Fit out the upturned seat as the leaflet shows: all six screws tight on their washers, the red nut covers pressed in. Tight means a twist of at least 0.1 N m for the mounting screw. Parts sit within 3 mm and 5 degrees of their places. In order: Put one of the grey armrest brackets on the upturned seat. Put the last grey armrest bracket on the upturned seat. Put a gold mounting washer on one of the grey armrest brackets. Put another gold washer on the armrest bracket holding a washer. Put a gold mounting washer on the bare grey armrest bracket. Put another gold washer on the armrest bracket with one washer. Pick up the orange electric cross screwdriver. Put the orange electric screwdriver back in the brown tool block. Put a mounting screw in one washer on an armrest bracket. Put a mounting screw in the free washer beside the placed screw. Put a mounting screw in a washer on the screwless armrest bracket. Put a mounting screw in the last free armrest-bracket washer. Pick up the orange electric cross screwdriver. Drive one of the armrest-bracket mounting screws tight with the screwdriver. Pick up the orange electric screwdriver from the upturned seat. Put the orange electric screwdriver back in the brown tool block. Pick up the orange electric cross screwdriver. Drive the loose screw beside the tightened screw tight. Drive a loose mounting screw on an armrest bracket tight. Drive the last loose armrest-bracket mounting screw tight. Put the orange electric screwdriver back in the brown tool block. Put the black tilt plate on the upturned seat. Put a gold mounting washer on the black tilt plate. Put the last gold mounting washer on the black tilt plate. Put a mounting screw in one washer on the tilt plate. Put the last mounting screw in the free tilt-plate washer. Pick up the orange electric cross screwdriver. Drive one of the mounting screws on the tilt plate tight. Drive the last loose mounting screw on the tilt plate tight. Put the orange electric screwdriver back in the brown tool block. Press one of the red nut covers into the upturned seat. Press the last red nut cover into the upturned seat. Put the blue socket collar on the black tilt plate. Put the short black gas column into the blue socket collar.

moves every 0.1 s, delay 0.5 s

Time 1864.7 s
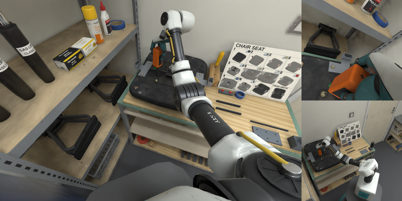C552 R510601409496600500429497570036t517519625i524570626m506570625r489543556l478542551e533588322 E480550

hold
R499498499
R499499499
R499499498
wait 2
R500500498
R499497499
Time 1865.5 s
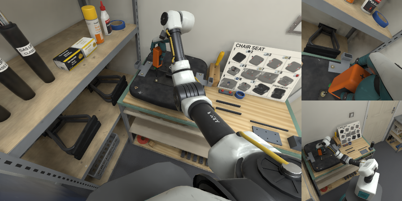C552 R510601410496600500429497570035t517519625i524570626m506570625r489543556l478542551e533588322 E480550

hold
hold
hold
hold
hold
